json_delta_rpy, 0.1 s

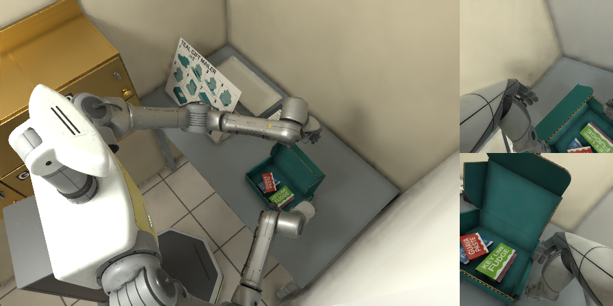R 609 -119 892, -3 17 -98, 99 16 0, 50, tips 13 18 134, 25 84 136, 7 84 135, -11 85 131. L 706 55 1087, -21 1 -98, -98 1 21, 87, tips 10 2 134, 25 -101 136, 7 -102 135, -11 -103 131. Base. Camera 223 -366 2146, 19 42 -89, 89 -45 -2

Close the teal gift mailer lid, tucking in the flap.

{"right": {"grip": 0.53}, "left": {"position": {"x": 3.5, "y": 0.0, "z": -1.5}, "rotation": {"roll": 0.0, "pitch": 0.6, "yaw": 0.2}, "grip": 0.80, "middle": {"middle_x": 0.0, "middle_y": 1.2, "middle_z": 0.0}}}
